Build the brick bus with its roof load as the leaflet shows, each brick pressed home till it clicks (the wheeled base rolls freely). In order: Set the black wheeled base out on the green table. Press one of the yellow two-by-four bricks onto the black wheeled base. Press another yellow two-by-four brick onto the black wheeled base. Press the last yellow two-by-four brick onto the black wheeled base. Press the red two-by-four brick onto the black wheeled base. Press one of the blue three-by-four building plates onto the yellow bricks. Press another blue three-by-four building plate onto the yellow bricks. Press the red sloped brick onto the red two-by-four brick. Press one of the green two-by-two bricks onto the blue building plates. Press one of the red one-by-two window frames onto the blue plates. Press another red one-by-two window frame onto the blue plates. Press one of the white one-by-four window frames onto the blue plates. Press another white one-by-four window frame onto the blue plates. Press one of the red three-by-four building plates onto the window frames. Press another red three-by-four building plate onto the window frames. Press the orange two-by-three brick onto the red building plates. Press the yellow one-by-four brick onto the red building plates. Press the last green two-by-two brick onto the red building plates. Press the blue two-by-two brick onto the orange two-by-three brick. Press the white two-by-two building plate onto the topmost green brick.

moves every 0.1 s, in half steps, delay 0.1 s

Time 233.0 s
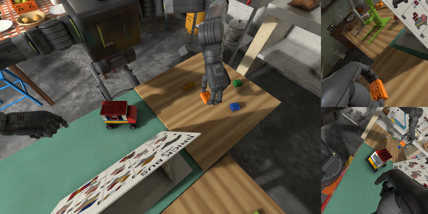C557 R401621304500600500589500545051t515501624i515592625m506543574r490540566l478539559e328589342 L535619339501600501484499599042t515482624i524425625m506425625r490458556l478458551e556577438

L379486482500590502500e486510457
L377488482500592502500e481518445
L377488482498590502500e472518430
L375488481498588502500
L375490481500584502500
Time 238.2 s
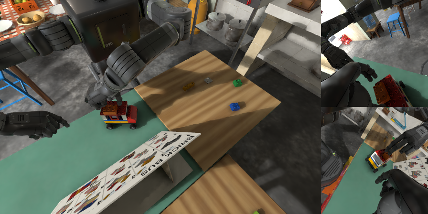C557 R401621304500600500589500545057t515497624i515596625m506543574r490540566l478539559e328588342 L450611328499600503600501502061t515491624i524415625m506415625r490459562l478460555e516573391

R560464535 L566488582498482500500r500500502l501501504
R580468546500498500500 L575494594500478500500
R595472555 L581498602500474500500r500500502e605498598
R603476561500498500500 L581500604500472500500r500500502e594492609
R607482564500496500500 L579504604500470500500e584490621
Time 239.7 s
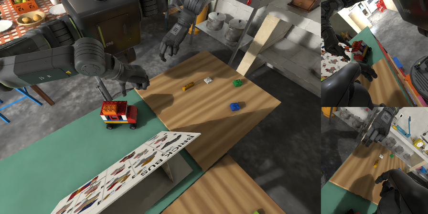C557 R475612345499600500586501552057t515497624i515596625m506543574r490540566l478539559e380570317 L508616400500600500575500567061t515491624i524415625m506415626r490459566l479461559e558581484

R609516560500498498500e620490510 L545520558500490498500
R607520560500496498500e619490520 L532518542
R605522558 L521514529
R605530560500498498500 L509506515502500500500
R603538555500498498500e612518540
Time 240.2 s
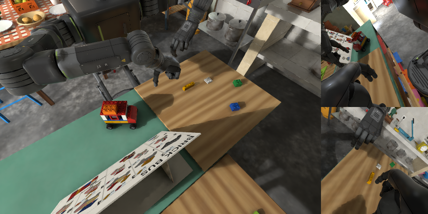C557 R507617363499600500584501555057t515497624i515596625m506543574r490540566l478539559e418568322 L520621414500600500569500572061t515491624i524415625m506415626r490459566l479461559e550587504

R593544551500498498500e602522543
R580548544498498498500e586524543
R558552533
R541554520
R522546509500500498500 L496498500
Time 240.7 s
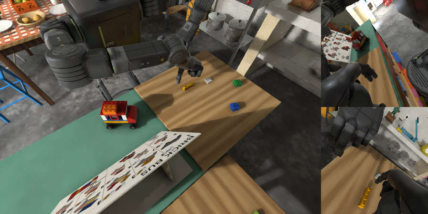C557 R528630374499600500583501556057t515497624i515596625m506543574r490540566l478539559e438575331 L520622414500600500569500572061t515491624i524415625m506415626r490459566l479461559e550587504

R510534503
R502518500
R498506500
hold
hold
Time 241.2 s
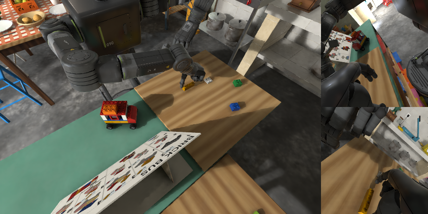C557 R530636375500600500583500556057t515497624i515596625m506543574r490540566l478539559e440578332 L520622414500600500569500572061t515491624i524415625m506415626r490459566l479461559e550587504

hold
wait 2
R494496498 L496498498
L494498498
hold
hold
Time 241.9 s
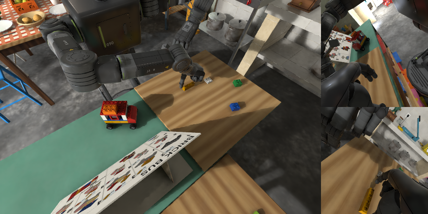C557 R530636375500600500583500556057t515497624i515596625m506543574r490540566l478539559e439578331 L519622414500600500569500572061t515491624i524415625m506415626r490459566l479461559e550587503

hold
R498512500
R498526498
R498530498
R498524500e504508502
R498514502
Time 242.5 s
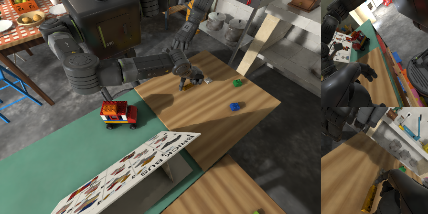C557 R530642375500600500583500556057t515497624i515596625m506543574r490540566l478539559e440581331 L519622414500600500569500572061t515491624i524415625m506415626r490459566l479461559e550587503

hold
hold
hold
R498498500t500506500i500494500
R498500498t500512500i500489500
Rt500512500i500488500
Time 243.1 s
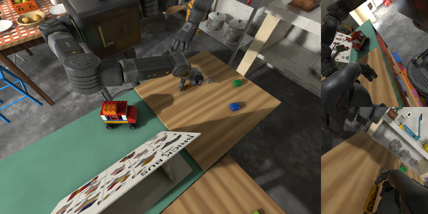C557 R530643375500600500583500556049t515503624i515590625m506543574r490540566l478539559e440581332 L519622414500600500569500572061t515491624i524415625m506415626r490459566l479461559e550587504

Rt500512500i500488500
Rt500506500i500494500
Rt501510500i501490500m500500499r500500499l500500499
Rt501520498i502480498m500500497r500500497l500500497
R498494500t502529495i503471495l501500497
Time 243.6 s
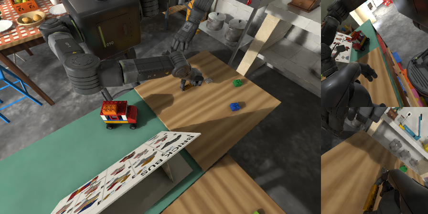C557 R530643374500600500583500556039t515510625i515583626m506543573r490540565l478540558e440582331 L519622414500600500569500572061t515491624i524415625m506415626r490459566l479461559e550587504

R498490500m500500497r500500497
R496480500t502530495i503470494m500500497r500500497l501501498
R494464500500502500500m500500497l501501498
R480448491500514500500m500500497r500500497l500500498
R459438476500532500500m500500497r500500497l500500498
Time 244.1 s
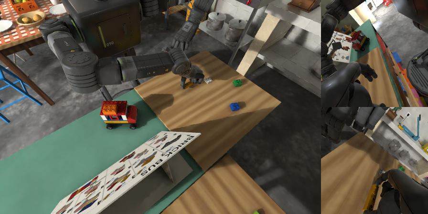C557 R529636374500600500585500553037t515511625i516583626m507544568r490540561l479540555e438577331 L520622414500600500569500572061t515491624i524415625m506415626r490459566l479461559e550587504

R438438463500552500500e433396484
R422444452500568500500m500500497r500501498l500501498
R415452449500578500500
R415462449502582500500
R419468450502586500500t503530494i501470494m500501498r500501499l500501499
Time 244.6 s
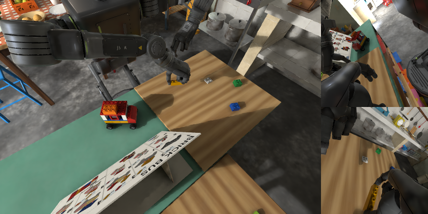C557 R510623362501600500600499496037t515511625i516583626m507544564r490541558l479541552e418550330 L519622414500600500569500572061t515491624i524415625m506415626r490459566l479461559e550587504

R421474450500586502500e451432527
R419478448500588502500e460442530
R417480448500588502500r499501499l500500499e466452528
R415482445500588502500e473460527
R413484443500588502500e475466525
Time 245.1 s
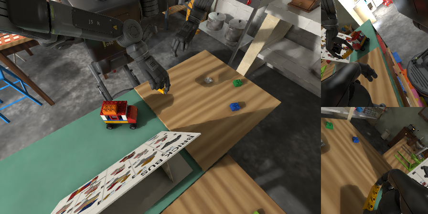C557 R489618349501600500569500427038t516511624i514583625m507545563r490542556l478542551e406536336 L519622414500600500569500572061t515491624i524415625m506415626r490459566l479461559e550587504

R411486443500588502500e475472521
R407490441500582504500e472488507
R411494443500572504500e467508486
R421500448500556504500e463518478
R434504459500538502500e463526472
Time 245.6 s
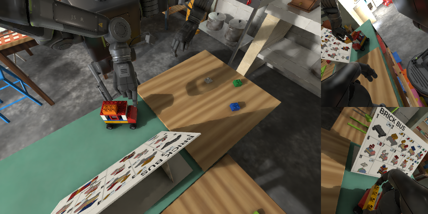C557 R467616334501600500509500400038t516511624i514583625m507545563r490542556l478542551e396534336 L519622414500600500569500572061t515491624i524415625m506415626r490459566l479461559e550587504

R451506471500518502500e465528472
R469506482500506502500t500530494i504470494r500501499e475522481
R484506491
hold
hold
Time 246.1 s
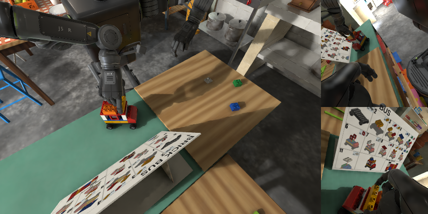C557 R460617330500600500501500400038t515511624i514583625m507545563r490543556l478542551e390538332 L519622414500600500569500572061t515491624i524415625m506415626r490459566l479461559e550588504

hold
hold
R498500498498500498500
R498504498498498496500
R496508498
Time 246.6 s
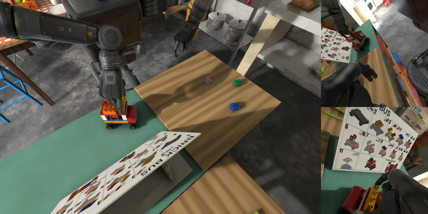C557 R460618330501600499501499400038t514511624i514583625m507545563r490543556l478542551e390539332 L519622414500600500569500572061t515491624i524415625m506415626r490459566l479461559e550587504

R496510498
R498512500
R498512500
R498518500
R496524500
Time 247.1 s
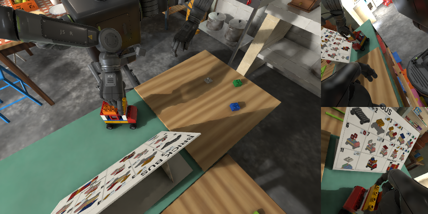C557 R460620330502600499501499400038t514511624i514583625m507545563r490543556l478542551e391540331 L519622414500600500569500572061t515491624i524415625m506415626r490459566l479461559e550587504

R496522500502500500500
R496516500
R496510500502500502500
R496502500500500502500
hold
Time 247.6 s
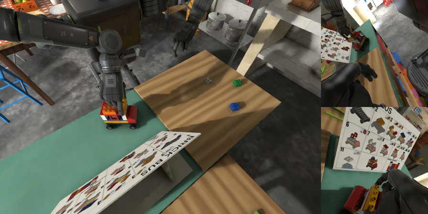C557 R460620330502600499501499400038t514511624i514583625m507545563r490543556l478542551e391540331 L519622414500600500569500572061t515491624i524415625m506415626r490459566l479461559e550588504

hold
hold
hold
R498500500t501515499i501485499 L521496489500498500500t500495500i499505500m500505500
R498498500t500501500i500499500 L545494478500492500500t500492500i499504500m500504499
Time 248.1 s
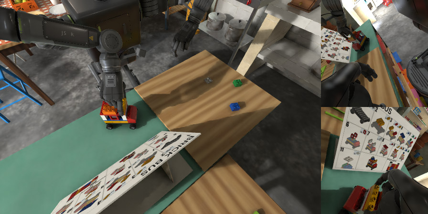C557 R460620330502600498501498400038t514511624i514583625m507545563r490543556l478542551e391540331 L520622414500600500569500573061t515491624i524415625m506415626r490459566l479461559e550588504

Rt500499500i500501500 L572494466500482500500t500498500i500502500m500502500
R498498500t500499500i500501500 L590496457500470500500t500495500i500503500m500503500
Rt500498500i500502500 L605500449500460498500t500501500i500501500m500501500
R498494500t500498500i500502500 L613504446500452498500
R498478500t501492500i501508500m500499504r500499504l500499503 L617508444500448498500e516492469
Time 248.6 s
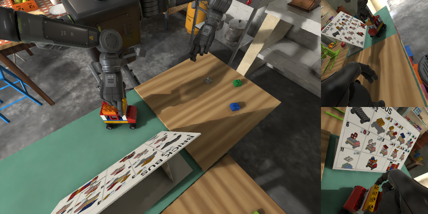C557 R460620330502600499501499400043t514507624i514586625m507545563r490543556l478542551e391540331 L545622402499600501546500589050t515485624i524420625m506420625r490459566l479461559e553587497

R496460498m500498507r500499503 L619510442498444498500e516488463
R490450493500494500500i501505500m500498507r500498507l501498506 L619514444498444498500
R483452487500484500500t500499500i500501500m500500506r500499504l501499503 L615520446498446498500
R469460474500468500500m500501505e413530485 L607526447500452498500
R454468464500452500500r500500502l501499503e381558480 L599530451500458498500
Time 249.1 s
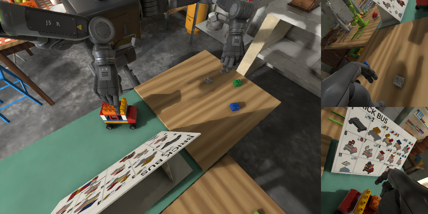C557 R457609327502600499513499401052t515501624i515593625m507543572r490541562l478540556e379540331 L576627388499600500500500600051t515486624i523420625m506420625r490459566l479461559e558585486

R440478453502438500500r500500502e361580487 L580532460500468496500
R437482449500426500500r500500502e356596501 L564532469498478496500
R436488451500422500500r500500502l500500502e372618505 L545526478498488498500
R438496451498422502500e395612515 L531524488
R441500449498426502500 L514514493
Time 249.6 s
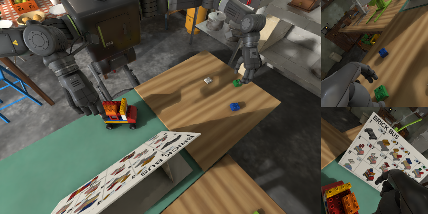C557 R443606316501600501564500423052t515501624i515593625m507544574r490541565l479539559e350560330 L591634380499600500483500599051t515486624i523420625m506420625r490459566l479461559e560586477

R444502453498434502500
R446506457498444500500
R452510461498454500500
R462512470500472500500
R475512481500486502500
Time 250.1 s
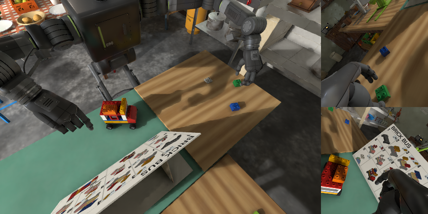C557 R430607304501600500593499464052t515501624i515593625m507544574r490541566l479539560e336577336 L592635380500600500483500599051t515486624i523420625m506420625r490459566l479461559e560587475

R486508491
hold
hold
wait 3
R500498504 L500498504
hold
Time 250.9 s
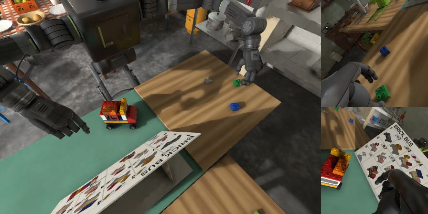C557 R427609302500600500595500467052t515501624i515593625m507544574r490541566l479539560e334579336 L592636379500600500483500599051t515486624i523420625m506420625r490459566l479461559e560587475

hold
hold
L500510502
L500524504
L500528504
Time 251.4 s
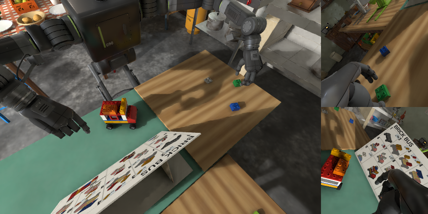C557 R428609302500600500595500467052t515501624i515593625m507544574r490541566l479539560e334579336 L592636380500600500483500599051t515486624i523420625m506420625r490459566l479461559e560587476

L500524502
hold
L500504502
L498498502500498498500
L498498502
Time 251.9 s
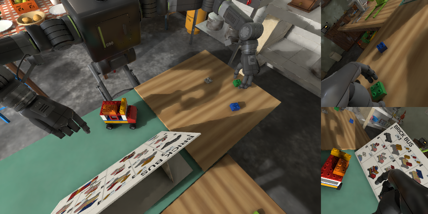C557 R428609302500600500595500467052t515501624i515593625m507544574r490541566l479539560e334579336 L592642380500600500483500599051t515486624i523420625m506420625r490459566l479461559e560589476

L498496502500500500500
Lt500495500i500505500m500505500
L500498500t500489500i500511500m500511500
Lt500488500i500512500m500512500
Lt500489500i500512500m500512500
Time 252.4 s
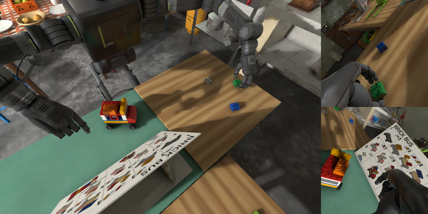C557 R428609302500600500595500467052t515501624i515593625m507544574r490541566l479539560e334579336 L592642380500600500482500598038t515480624i524427625m506427625r490459566l479461559e560589476

L498498502t500490500i500511500m500511500
Lt500497499i500502499m500502499
Lt501484495i499505498m500505497r500500498l500500498
Lt503472490i498510496m499510494r500500497
L500494502t503469489i498513496m499513495l501500497
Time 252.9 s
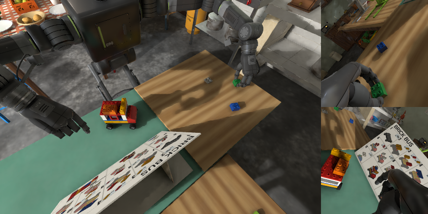C557 R428609302500600500595500467052t515501624i515593625m507544574r490541566l479539560e334579336 L592642380500600500483500598027t515475624i524433625m506433625r490459565l479461558e560589476

L498488500t503470489i498516495m499516494r500500497
L494472500i498517495r500500497l501499497
L486458497
L466448492500506500500r500500497l500500498
L441446485500514500500i498516495m500515494l500500498e498476502
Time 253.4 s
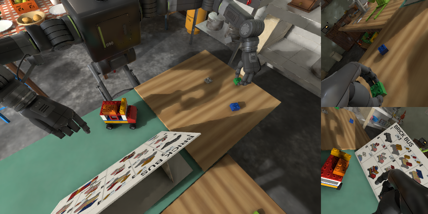C557 R428609302500600500595500467052t515501624i515593625m507544574r490541566l479539560e334579336 L590636380500600500483500599026t516474624i523433625m506433625r491459560l479460555e560587476

L415448476500522500500r499499497l500500498
L395452469500528500500
L388460466500534500500
L386462466500538500500r500499498l500499499
L386466468500540502500
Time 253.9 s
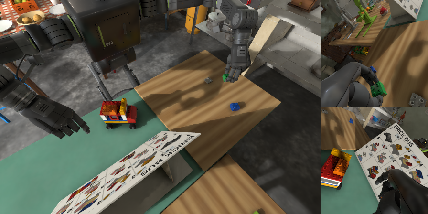C557 R427609302500600500595500467052t515501624i515593625m507544574r490541566l479539560e334579336 L566624372501600500507500600026t516474624i523433625m506433625r490459557l479460552e560583472

L384468466500542502500e502484456
L382472466500546500500e501480448
L382472466500546500500r500499499l500499499e499482440
L384474466500546502500e497490434
L384476468500548502500e494490428
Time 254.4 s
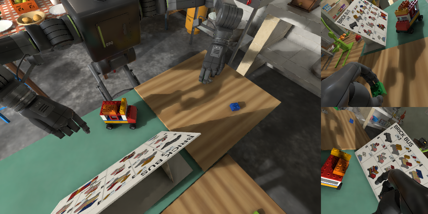C557 R427609302500600500595500467052t515501624i515593625m507544574r490541566l479539560e334579336 L536617363501600500544500590026t516474624i523433625m506433625r490458556l478459551e560579458

L384480468500550500500e488490417
L382480466500550500500e483490411
L382482466500548502500e475490405
L382482466500548502500e469490406
L382484468500546500500
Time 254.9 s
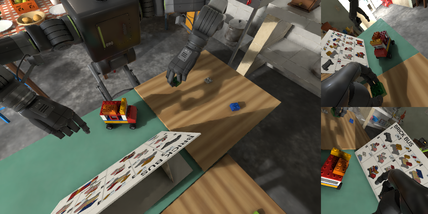C557 R427609302500600500595500467052t515501624i515593625m507544574r490541566l479539560e334579336 L505612354500600500579500562026t516474624i523433625m506433625r490457555l478458551e554576434

L382486466500544500500
L382488466500544502500
L382490466498544502500e433494402
L382494468498540500500
L382496468498536500500
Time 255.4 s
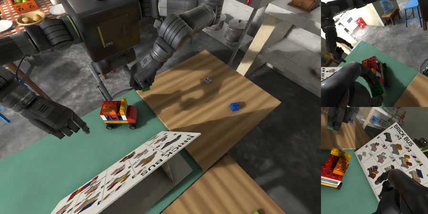C557 R427609302500600500595500467052t515501624i515593625m507544574r490541566l479539560e334579336 L474609345500600500597500526026t516474624i523433625m506433625r490457555l478458551e538574408

L386502468500532502500
L391506470500528502500e410500429
L407512475498520500500e419482448
L425516480498512500500e436486465
L453522488e459504476
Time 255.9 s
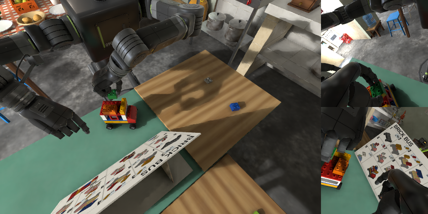C557 R427609302500600500595500467052t515501624i515593625m507544574r490541566l479539560e334579336 L446611336501600500600499502026t516474624i523433625m506433625r490457555l478458551e517573392

L474524495e477510485
L490514499
hold
L500500504
hold
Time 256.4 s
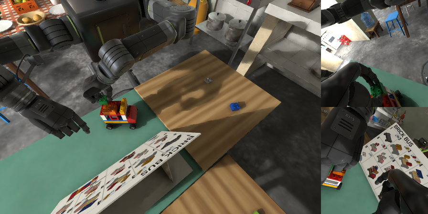C557 R427609302500600500595500468052t515501624i515593625m507544574r490541566l479539560e334579336 L441615335500600500600500501026t516474624i523433625m506433625r490457555l478458551e515575391

hold
hold
Lt502471489
L502498504
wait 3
L502500498
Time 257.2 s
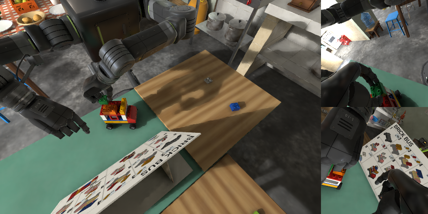C557 R427609302500600500595500467052t515501624i515593625m507544574r490541566l479539560e334579336 L441616335500600500600500501026t515474624i523433625m506433625r490457555l478458551e515575391

L504502494502502502500
L504504496
L502504500
L500502502
L500502502
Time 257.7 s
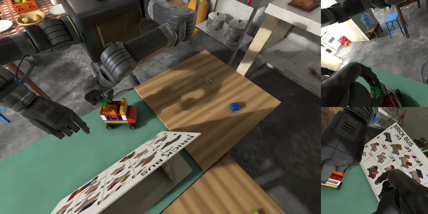C557 R427609302500600500595500467052t515501624i515593625m507544574r490541566l479539560e334579336 L442617334499600501600501500026t515474624i523433625m506433625r490457555l478458551e515576390

L500502502
L500502504
L500504504
L502508504
L502514502500500498500
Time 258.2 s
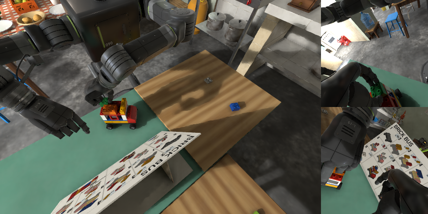C557 R427609302500600500595500467052t515501624i515593625m507544574r490541566l479539560e334579336 L442618334499600501600501500025t515474624i523433625m506433625r490457555l478458551e515577390

L500520502
L500520504
hold
L504508502
L502500502
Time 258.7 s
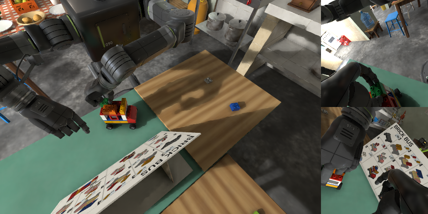C557 R427609302500600500595500467052t515501624i515593625m507544574r490541566l479539560e334579336 L442619334499600501600501500025t515474624i523434625m506434625r490457555l478458551e515578390

L502500502
hold
hold
hold
hold
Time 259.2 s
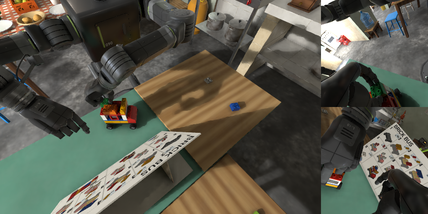C557 R427609302500600500595500467052t515501624i515593625m507544574r490541566l479539560e334579336 L442619334500600501600500500026t515474624i523434625m506434625r490457555l478458551e514578390

L502498504t501484496i500508498m500507498
Lt499500500i500501500m500501500
L500496502t500501500i500499500m500499500
Lt500501500i499498500m500498500
L500498504500500502500t500501500i500497500m500498500
L500494504t500502500i500497500m500497500
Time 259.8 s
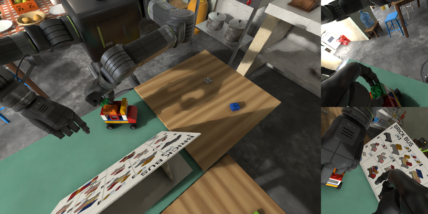C557 R427609302500600500595500467052t515501624i515593625m507544574r490541566l479539560e334579336 L442619334500600501600500500030t515477624i523431625m506432625r490457555l478458551e514578390

L502478504t500508500i500492500m500492500r500501504l500501503
L502460502t500509500i500490500m500490500
L512458503r500502507l501502506e498474504
L528468505r500501504l500501503
L556480507500492500500m500498500
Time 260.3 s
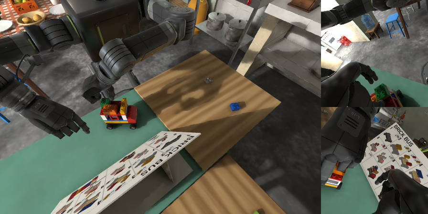C557 R427609302500600500595500467052t515501624i515593625m507544574r490541566l479539560e334579336 L442613334499600501600501500048t515485624i523421625m506422625r490459560l478460554e514575390

L580490510500480500500r500500502l500500502
L606496512500470500500e576496550
L620500512500462500500r500500502e583494564
L626504513500456500500r500500502l500500502e579494568
L628506513500452498500e574496576
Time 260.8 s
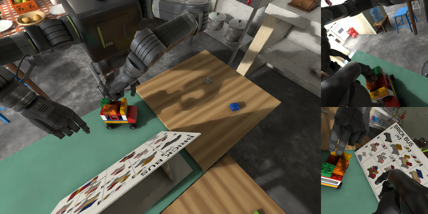C557 R428609302500600500595500467052t515501624i515593625m507544574r490541566l479539560e334579336 L464611335499600501598501519051t515486624i523420625m506420625r490459564l478460558e530573401

R500498502 L626510513500450498500r500500502l501500501e566496578
L626510513500446500500l501501501e560496581
L628514513500444500500e552498579
L628514513500442498500e542496574
L626518513500442498500e534496570
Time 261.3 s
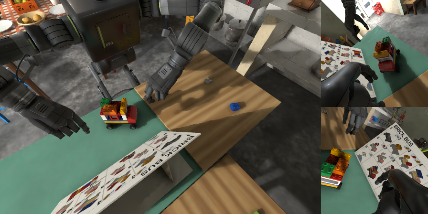C557 R427609302500600500595500467052t515501624i515593625m507544574r490541566l479539560e334579336 L501614338499600501575501566051t515487624i523420625m506420625r490460566l479461560e550572426

L626516513498442498500e529494568
L627520515500442498500e523498559
L626520513500444500500e517500549
L626522513500446500500
L624524512500448498500
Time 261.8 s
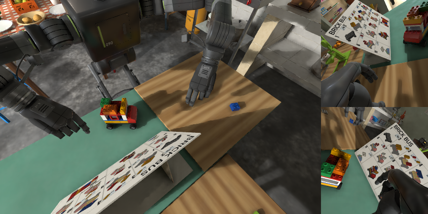C557 R427609302500600500595500467052t515501624i515593625m507544574r490541566l479539560e334579336 L534620340499600500533500595051t515487624i523420625m506420625r490460566l479461560e556572441

L624528512500450498500
L622530512500454498500e505506514
L614532512500460498500
L604532509498466498500
L586534508500478498500
